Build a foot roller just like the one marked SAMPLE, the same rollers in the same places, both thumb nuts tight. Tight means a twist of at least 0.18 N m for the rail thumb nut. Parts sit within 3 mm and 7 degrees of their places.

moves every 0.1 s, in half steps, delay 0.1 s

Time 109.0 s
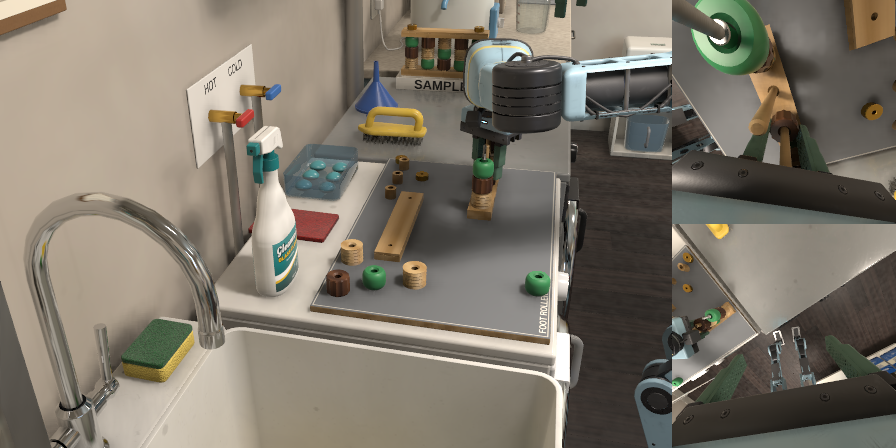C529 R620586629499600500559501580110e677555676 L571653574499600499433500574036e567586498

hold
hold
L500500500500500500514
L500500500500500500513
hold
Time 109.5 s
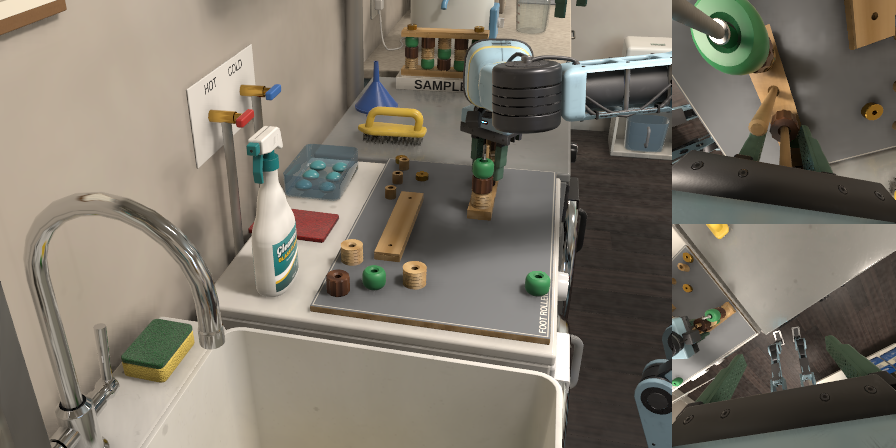C529 R620586629499600500559501580110e677555676 L571653574499600499433500574049e567586498

hold
L500488500
L500466500
L499438496
L501412492e503460485
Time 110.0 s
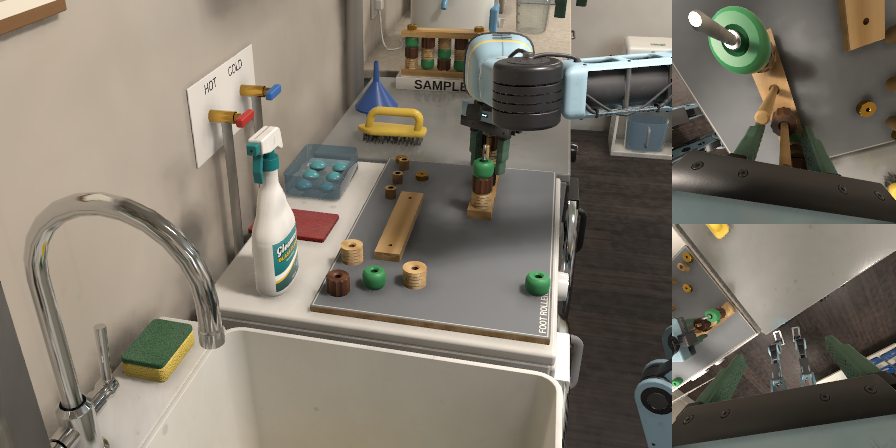C529 R620586629499600500559501580110e677556676 L571645573499600499433500574049e567583497

L502398480e507452477
L504398466e511458466
L503418443e517470445
L503452418
L505484401
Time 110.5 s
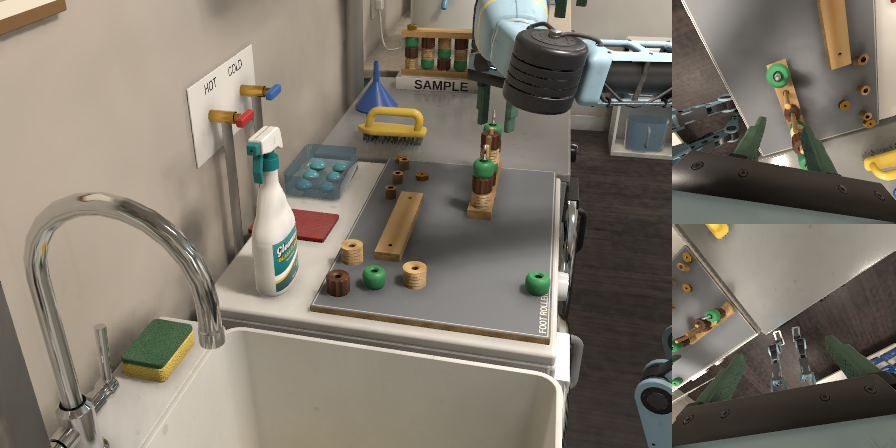C529 R620586629499600500559501580110e677555676 L572622560499600499433500574049e572574483

L505510395
L504524394
L505532395
L505540395
L504544397
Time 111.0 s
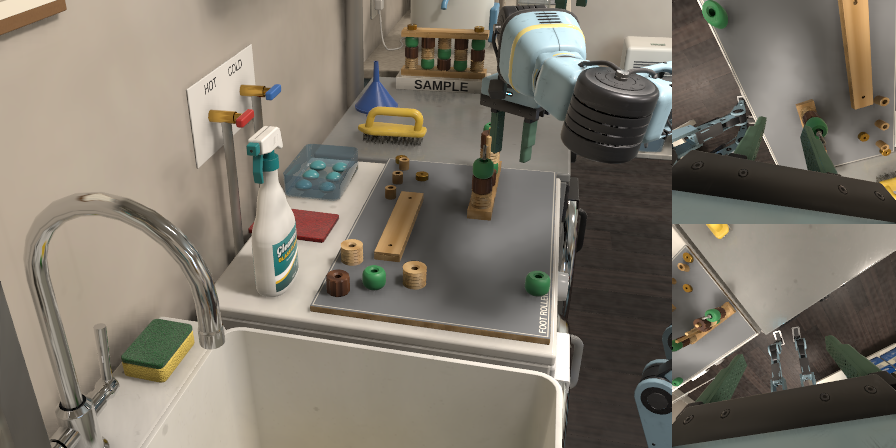C529 R620586629499600500559501580110e677556676 L573629531500600500433500574049e588581456

L504544399
L505546401
L506548400e594522435
L505548401
L505548404
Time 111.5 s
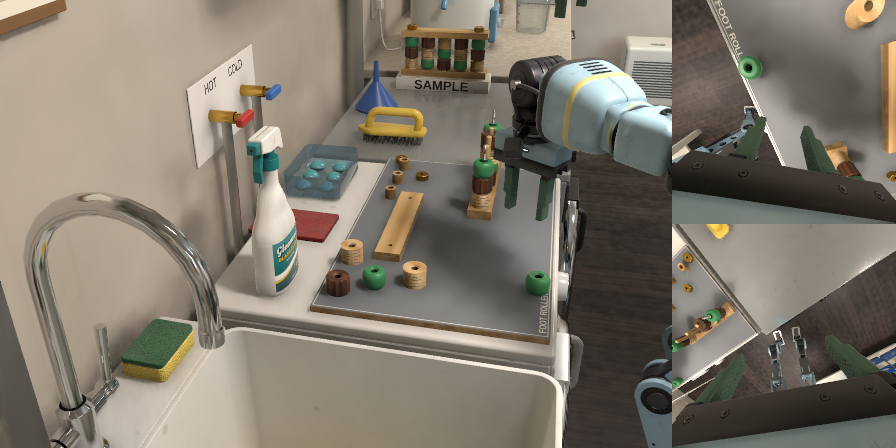C529 R620586629499600500559501580110e677556676 L575642503500600500433500574049e613587436

L504544409
L502536423e566504477
L503524446e546504486
L500514469e526506494
Le509502498
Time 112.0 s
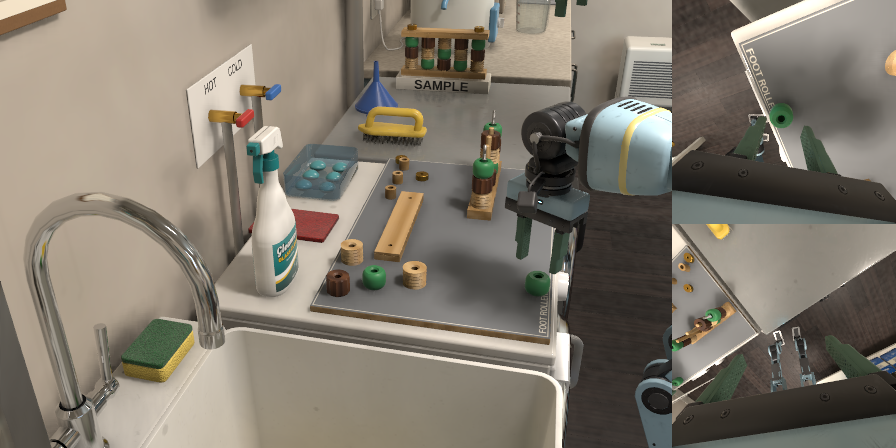C529 R620586629499600500559501580110e677556676 L576651485500600500433501574049e629588431

hold
hold
hold
hold
L502516499
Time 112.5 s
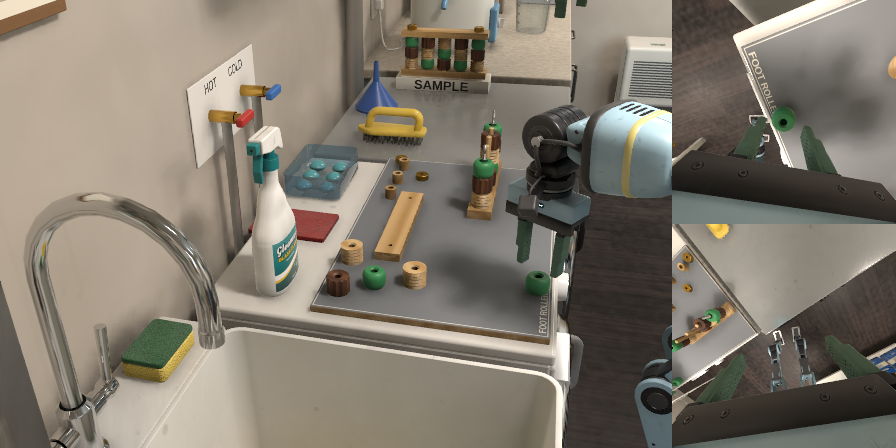C529 R620586629499600500559501580110e677556676 L575651485500600499433501574049e629588431

L503532500
L503534500
L500528500
L500520500
L500512500
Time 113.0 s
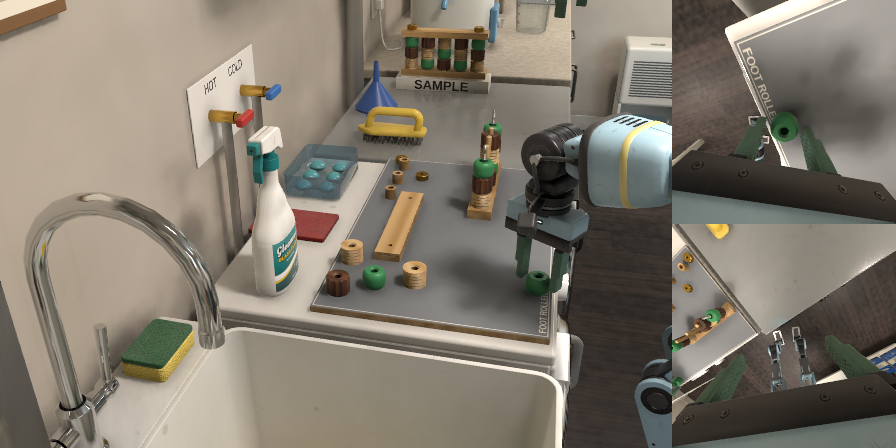C529 R620586629499600500559501580110e677556676 L576658485500600499433501574049e628587431

hold
hold
L500500500500500500480
hold
hold
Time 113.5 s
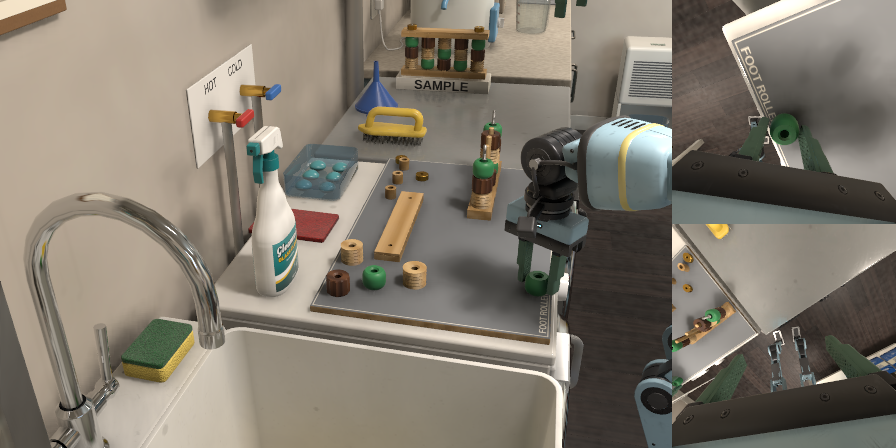C529 R620586629499600500559501580110e677556676 L576659485500600499433501574037e628587431

hold
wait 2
L501480507500500500490e497504503
L499460521e491504502
L502452553e463502512
L501452584e430500525
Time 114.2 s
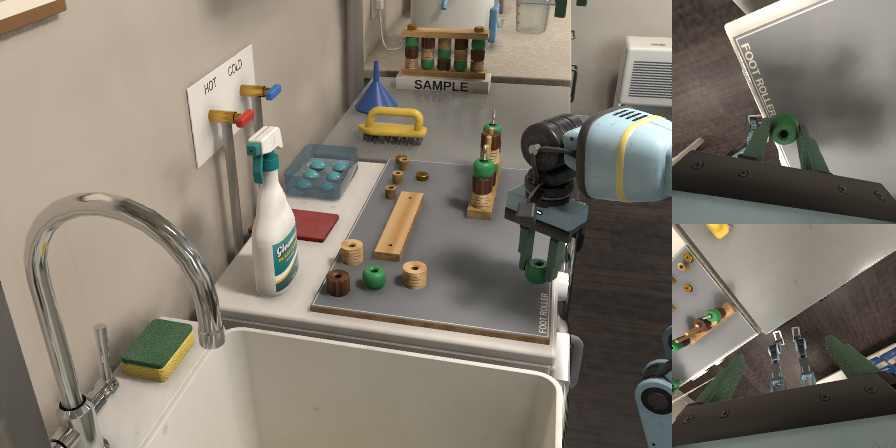C529 R620586629499600500559501580110e677555676 L576652491500600500433500574036e625587432

L501456597500500497500
L501458602
L501458602
L502462601
L501462602
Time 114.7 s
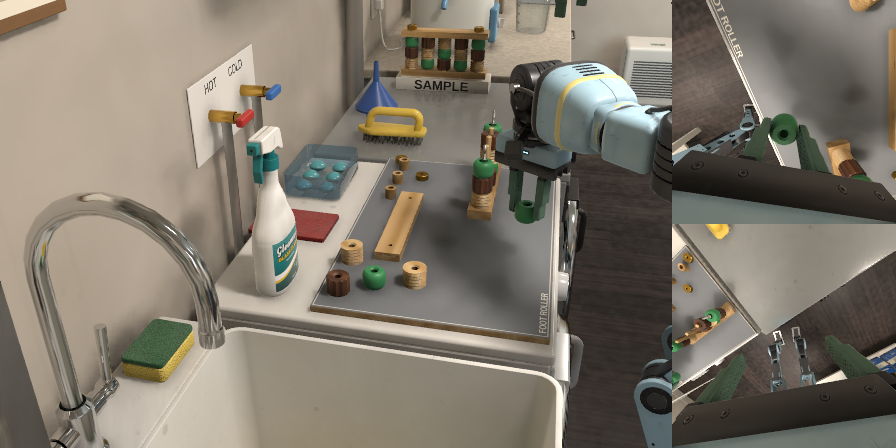C529 R620586629499600500559500580110e676556676 L576640519501600499433501574036e599585445

L501462602e409472581
L502462604
L501462602
L503468606
L500470605
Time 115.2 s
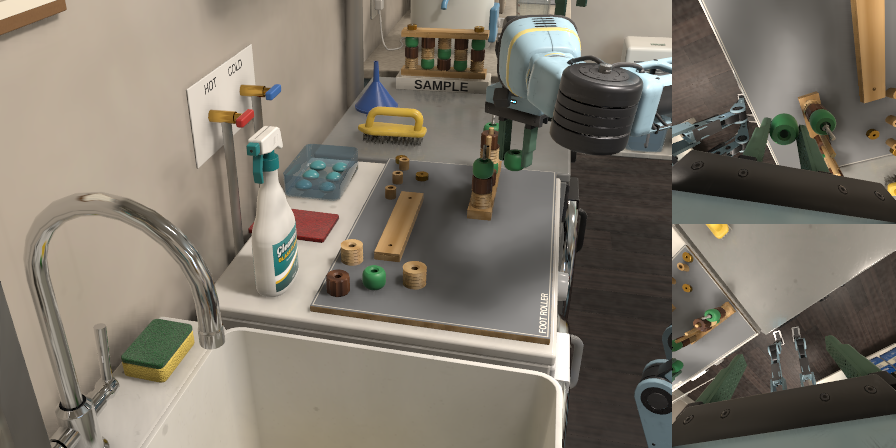C529 R620586629499600500559500580110e677556676 L577630548501600499432501574036e577577471

L501478602
L503486593
L503492570e480482568
L500494544
L499496521
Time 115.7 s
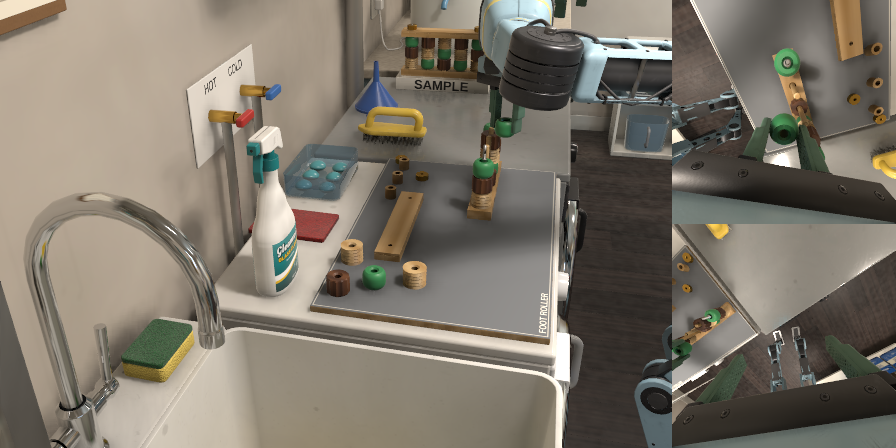C529 R620586629499600500559501580110e676556676 L577626570500600499432501574036e569573493

hold
hold
hold
L483506508
L467510516
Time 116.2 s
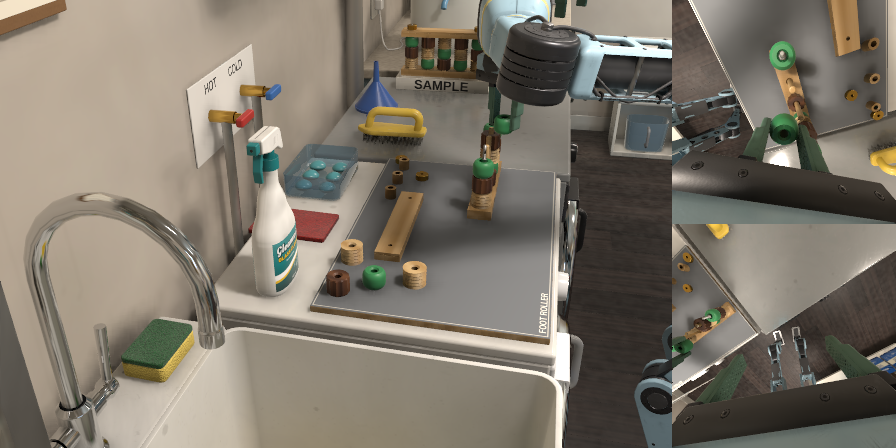C529 R620586629499600500559501580110e677556676 L576626571500600500433501574036e569573494

L471516515
L482524509
L491534505500500503500
L498544501
L500560500
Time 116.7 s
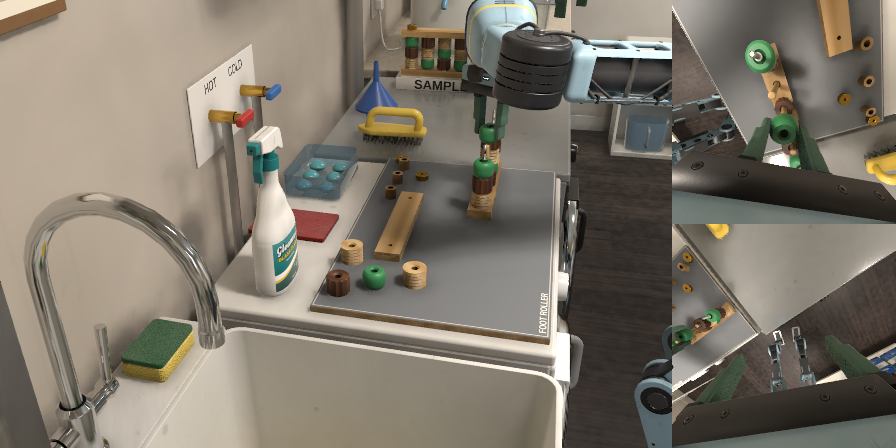C529 R620586629499600500559501580110e677556676 L571634573500600499432501574036e568577497

L500570500
L500556500e498518501
L500534500
L500516500
hold
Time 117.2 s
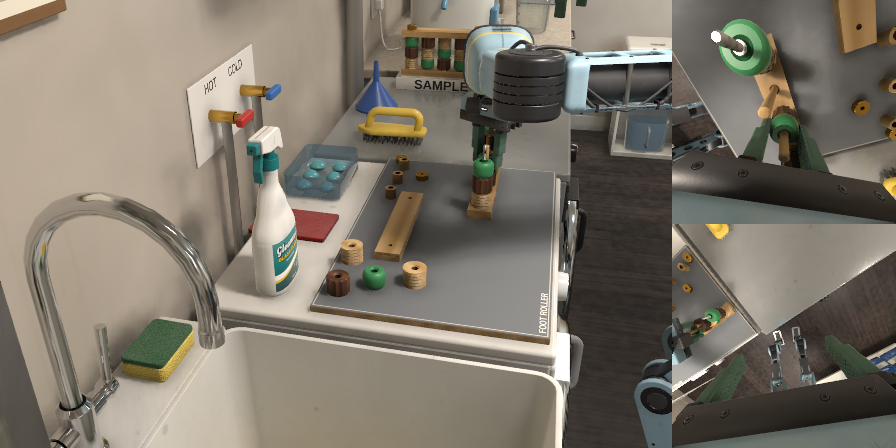C529 R620586629499600500559501580110e676556676 L571647573500600499433500574036e567582497

hold
hold
L500498500500500500514
hold
hold
hold
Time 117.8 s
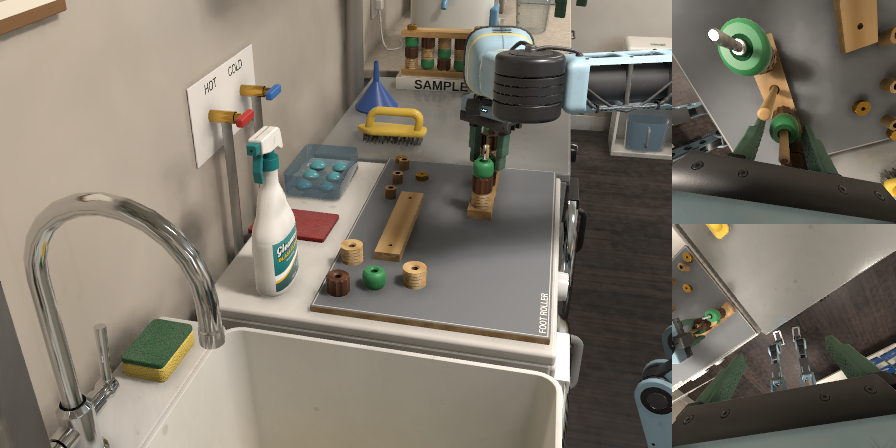C529 R620586629499600500559501580110e676556676 L571647573500600499432500574050e567582497

L500490500
L500470500
L498444494
L493420485
L483416470
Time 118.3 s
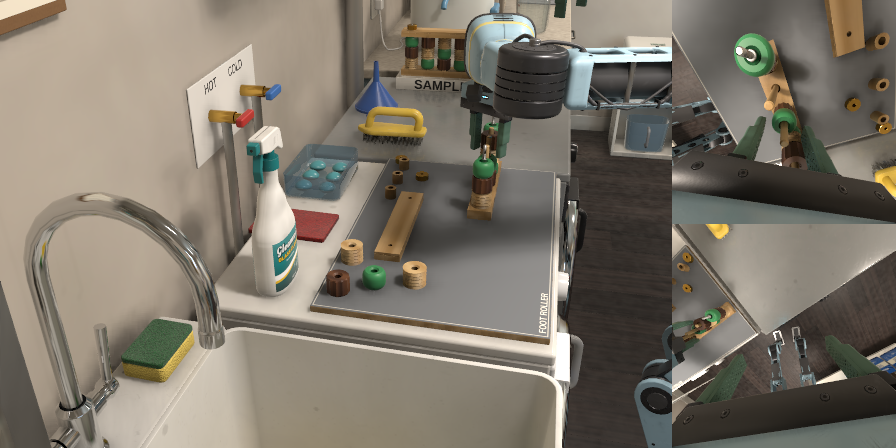C529 R620586629499600500559501580110e676556676 L570635572499600499432500574050e568577495

L475434450e515472452
L465458431
L455474416
L451494408
L453510410
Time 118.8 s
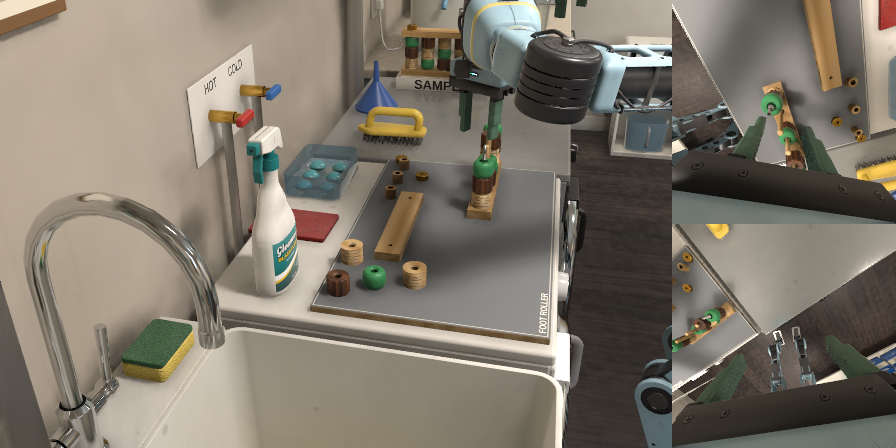C529 R620586629499600500559501580110e677556676 L560624552500600500432500574050e574576477

L453526410
L451534411
L454538414
L452542412
L455542416
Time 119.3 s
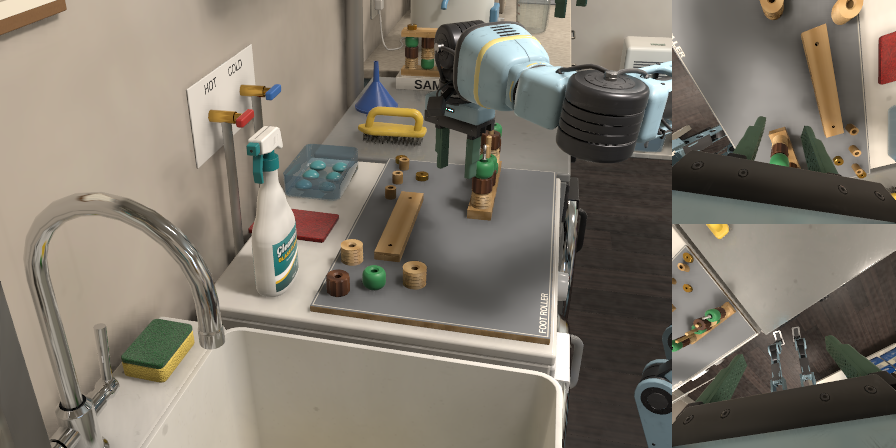C529 R620586629499600500559501580110e677556676 L547633528500600499433501574050e584581460

L455544413
L455542413
L455542416
L457540419
L460538422
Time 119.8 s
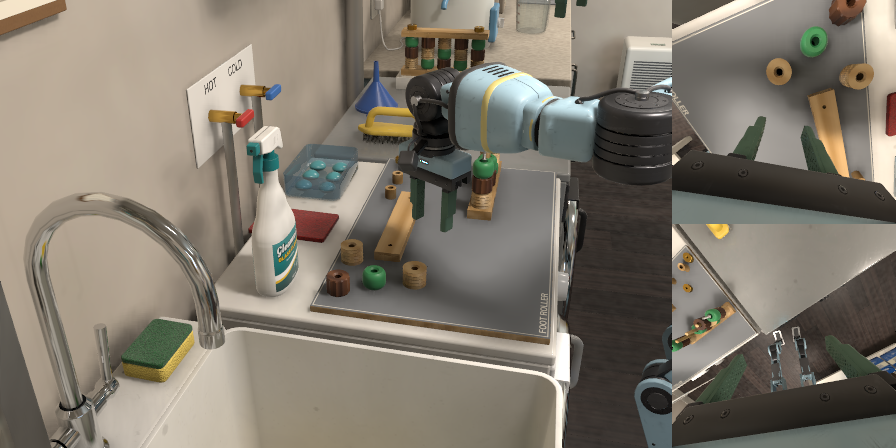C529 R620586629499600500559501580110e677556676 L534645504501600499433501574050e591584452

L466532435
L476522458
L487512474
hold
hold
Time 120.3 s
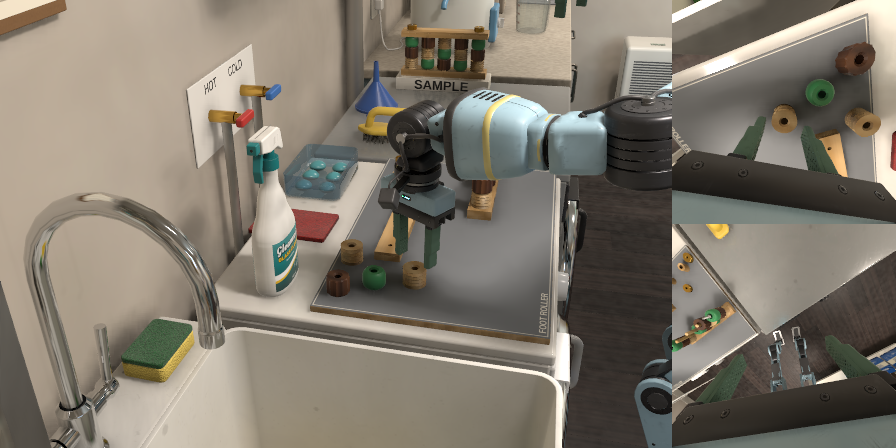C529 R620586629499600500559501580110e677556676 L529651493500600500433501574050e592585451

hold
L498516501
L499532498
L499534498
L500528500
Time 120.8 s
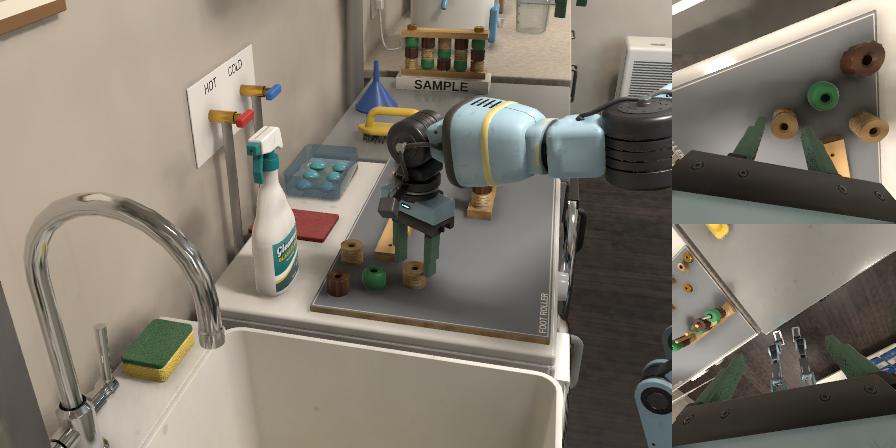C529 R620586629499600500559501580110e677556676 L529656493500600499432501574050e592586451

L500520500
L500512500
hold
L500502500
L500500500500500500479
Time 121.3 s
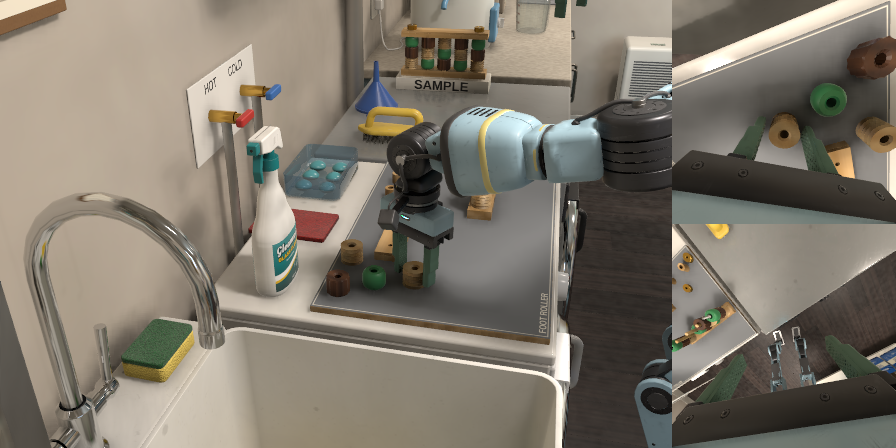C529 R620586629499600500559501580110e677556676 L529659493500600499433501574050e591586452

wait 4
L500500500500500500491
hold
hold
L504480505
L510460515
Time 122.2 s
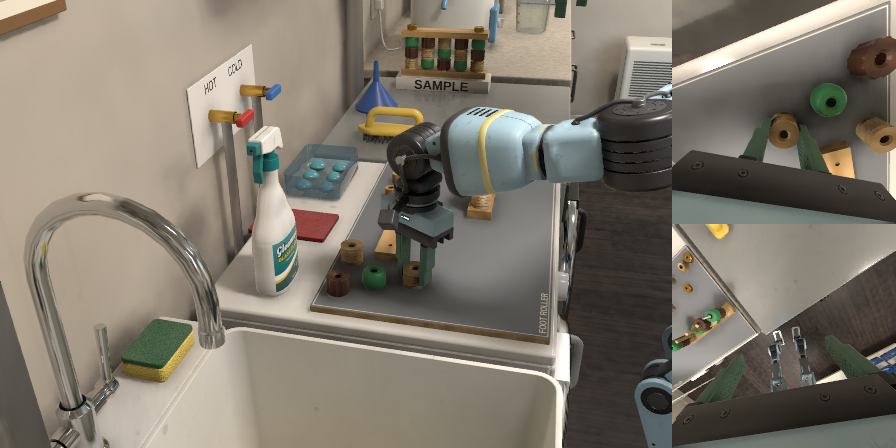C529 R620586629499600500559501580110e677556676 L529657494500600499433501574036e591586452

L524446540
L537440562
L546442576
L550446581500500497500
L550448581
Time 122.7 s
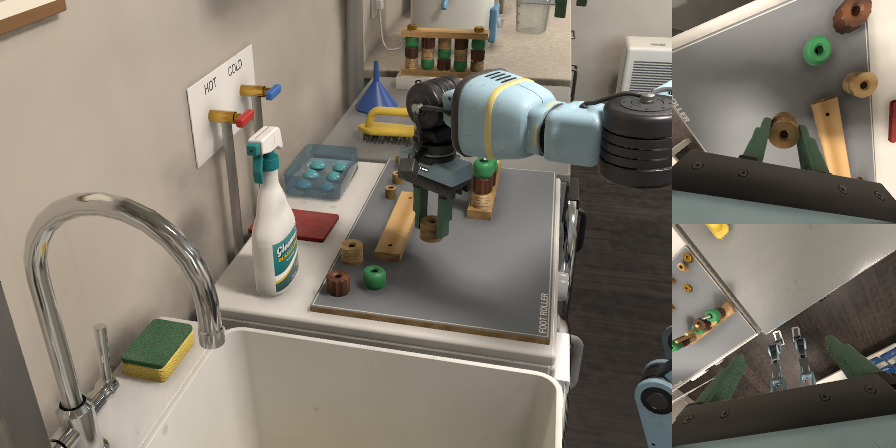C529 R620586629499600500559501580110e677556676 L539642510500600499432501574036e590584453

L550448581
L550448581
L551448582e468484536
L551450582
L551452582
